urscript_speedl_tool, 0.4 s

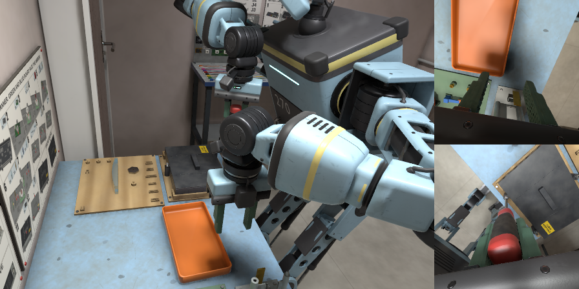R 77 351 758, 1 100 1, -98 1 19, 29. L 71 440 478, 0 100 0, 96 0 28, 50. Base. Camera 1399, 4 48 88, 100 -9 0

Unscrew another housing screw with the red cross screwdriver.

speedl(in_tool([0.000, -0.008, -0.002, 0.04, 0.03, 2.23]), a=5) # right
rq_move(255) # right
speedl(in_tool([0.000, 0.000, 0.000, 0.00, 0.00, 0.00]), a=5) # left
rq_move(138) # left
set_base([0.000, 0.000, 0.000])
